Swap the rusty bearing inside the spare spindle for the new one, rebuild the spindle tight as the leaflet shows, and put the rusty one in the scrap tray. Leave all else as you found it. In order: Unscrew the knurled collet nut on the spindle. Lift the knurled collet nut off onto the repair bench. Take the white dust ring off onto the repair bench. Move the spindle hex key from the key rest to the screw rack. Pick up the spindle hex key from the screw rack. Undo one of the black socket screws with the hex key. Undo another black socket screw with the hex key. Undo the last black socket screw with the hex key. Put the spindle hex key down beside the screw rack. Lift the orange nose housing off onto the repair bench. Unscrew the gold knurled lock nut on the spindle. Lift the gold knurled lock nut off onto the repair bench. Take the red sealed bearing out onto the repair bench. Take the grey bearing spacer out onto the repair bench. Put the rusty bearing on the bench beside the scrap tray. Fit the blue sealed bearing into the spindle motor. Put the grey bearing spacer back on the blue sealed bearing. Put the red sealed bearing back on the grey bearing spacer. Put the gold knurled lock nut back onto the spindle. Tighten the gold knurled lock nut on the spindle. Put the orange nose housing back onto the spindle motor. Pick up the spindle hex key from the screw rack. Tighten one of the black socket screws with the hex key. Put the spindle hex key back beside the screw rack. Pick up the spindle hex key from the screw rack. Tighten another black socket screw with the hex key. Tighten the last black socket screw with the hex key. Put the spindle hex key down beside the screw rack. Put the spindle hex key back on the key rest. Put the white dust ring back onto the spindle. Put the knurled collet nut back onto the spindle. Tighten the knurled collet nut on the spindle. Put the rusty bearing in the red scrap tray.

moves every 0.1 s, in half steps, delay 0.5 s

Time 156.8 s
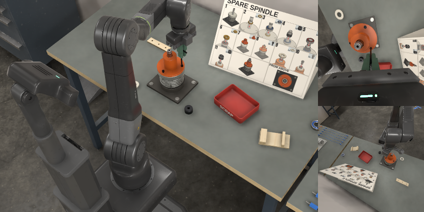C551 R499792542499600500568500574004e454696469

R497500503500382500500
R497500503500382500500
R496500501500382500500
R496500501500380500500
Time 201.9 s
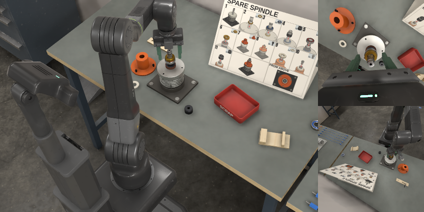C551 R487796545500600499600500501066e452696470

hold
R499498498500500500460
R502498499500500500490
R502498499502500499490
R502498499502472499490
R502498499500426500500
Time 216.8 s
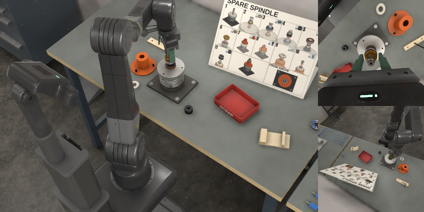C551 R486796545501600500480500598045e451696469

R500498497500618500500
R500500497500592500500
R499500498500546500500
hold
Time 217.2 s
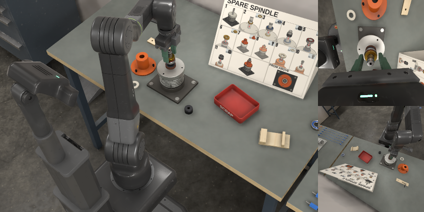C551 R487796545500600499564500577045e452696470

hold
hold
hold
hold
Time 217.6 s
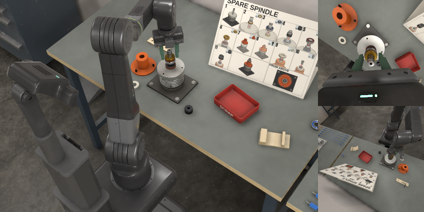C551 R487796545500600499600500507045e452696470

R502500499
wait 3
R500498497500500500460
R500498497500500500460
R500500497502500499460
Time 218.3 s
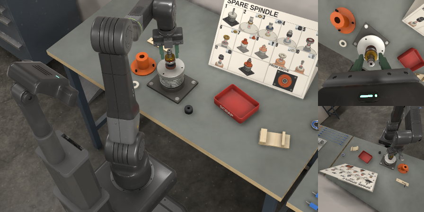C551 R486796545500600499600500502045e452696470

R500500500
R502500499500500500490
R502500499500500500490
R502500499500474500490
R502500499500426500500
R502500499500394500500
R502500499500382500500
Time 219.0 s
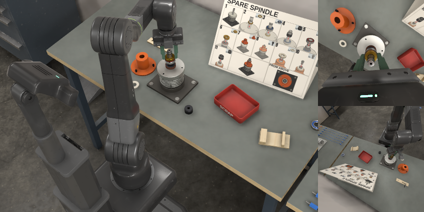C551 R486796545500600499600500502037e452696470

R502500499500380500500
R502500499500380500500
R500500500500382500500
R500500500500382500500
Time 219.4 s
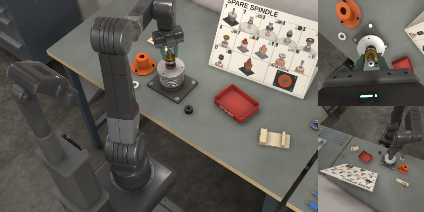C551 R487796545500600499597500526037e452696470

R502500499500380500500
R502500499500380500500
R502500499500382500500
R502500499500382500500
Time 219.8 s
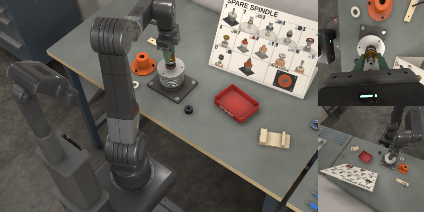C551 R487796545501600500531500595037e451696469

R502500499500380500500
R502500499500380500500
R502500499500380500500
R502500499500380500500
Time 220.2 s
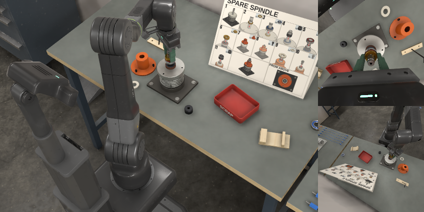C551 R487796545500600500446500584037e451696469

R502500499500382500500
R502500499500382500500
R502500499500380500500
R502500499500380500500
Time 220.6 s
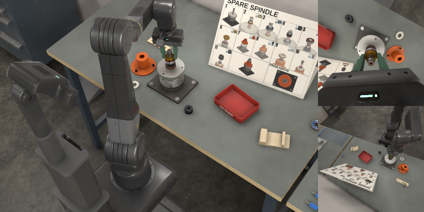C551 R486796545500600501401500511037e451696469

R502500499500382500500
R502500499500382500500
R502500499500380500500
R502500499500380500500
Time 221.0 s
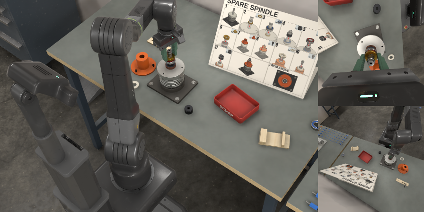C551 R486796545499600501421500439037e452696469

R502500499500380500500
R502500499500380500500
R502500499500408500500
R502500499500454500500
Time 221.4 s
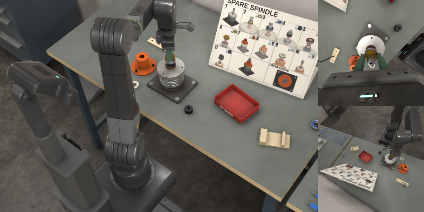C551 R486796545499600500497500400037e452696470

hold
hold
R502500499500502500515
R502500499500502500508
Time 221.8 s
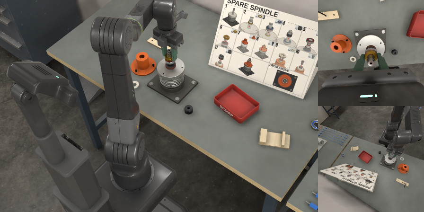C551 R486795545500600499582500442037e452696470

hold
hold
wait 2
R499498498500508500500
R499498498500546500500
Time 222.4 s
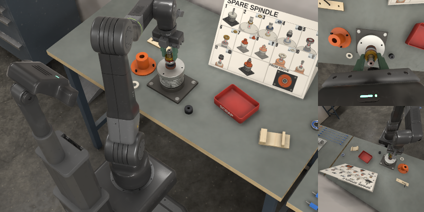C551 R486795545500600499588500452037e452696470

R499498498500586500500
R499500498500606500500
R499500498500610500500
R502500499500610500500
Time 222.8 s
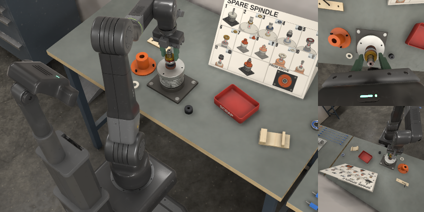C551 R487796545500600499587500451045e452696470

R502498499500610500500
R500498497499610498500
R499498498499612498500
R499500498500612500500
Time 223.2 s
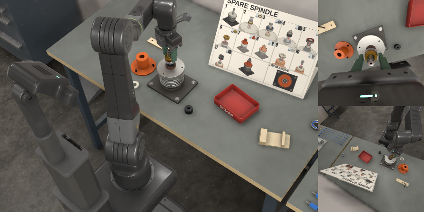C551 R487795545499600499559500420045e452696470

R500500500500610500500
R502500499500610500500
R502500499500602500500
R500498497500564500500
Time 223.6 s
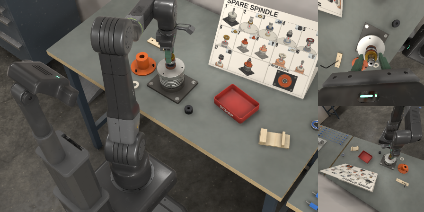C551 R487795545499600500472500404045e452696470

R499498498500524500500
hold
hold
R499500498500500500460
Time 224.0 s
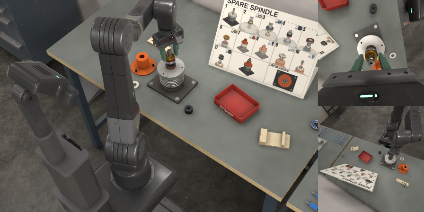C551 R487796545499600500415500447045e452696470

R500500497500500500460
R502500499500498500460
hold
hold
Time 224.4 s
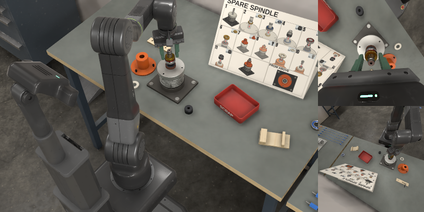C551 R487795545500600500401500484045e452696469

R502498499502500499490
R502498499502494499490
R502498499502456499490
R502498499500414500500
R502498499500392500500
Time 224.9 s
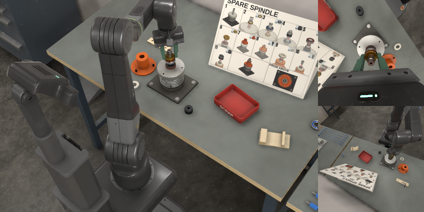C551 R486796545499600500401499483037e452696470

R502498499502390499500
R502498499502390499500
R502498499500390500500
R502498499500388500500
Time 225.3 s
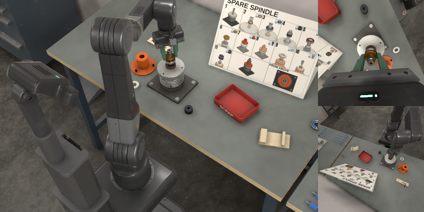C551 R486796545499600500405499470037e452696469

R502498499502388499500
R502498499502390499500
R502498499500390500500
R500498497500390500500
